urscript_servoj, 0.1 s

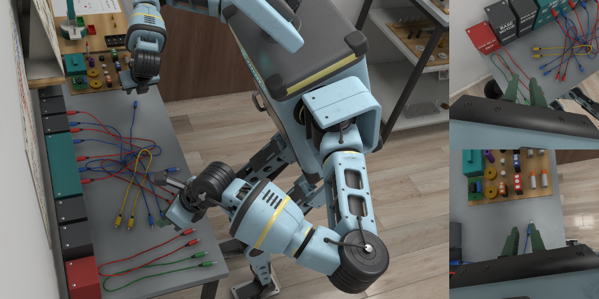R joints 112 48 -102 124 66 -107 161, 418 -296 78, 8 -50 -87, -99 -12 -2, 23. L joints 100 75 -68 127 83 -67 10, 470 277 182, 36 -33 -87, -67 -74 0, 23. Torso joints 387. Base. Camera 668 898 1110, -32 -62 -72, -94 33 13
servoj([1.9612, 0.8364, -1.7858, 2.1650, 1.1582, -1.8612, 2.8031]) # right
rq_move(202) # right
servoj([1.7435, 1.3042, -1.1919, 2.2178, 1.4571, -1.1687, 0.1677]) # left
rq_move(202) # left
set_torso([0.387])
set_base([0.000, 0.000, 0.0000])

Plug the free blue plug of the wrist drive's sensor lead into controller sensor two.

servoj([1.9212, 0.8166, -1.7873, 2.1084, 1.1799, -1.8540, 2.8848]) # right
servoj([1.7441, 1.3049, -1.1913, 2.2181, 1.4586, -1.1687, 0.1671]) # left
set_base([0.000, 0.000, -0.0002])
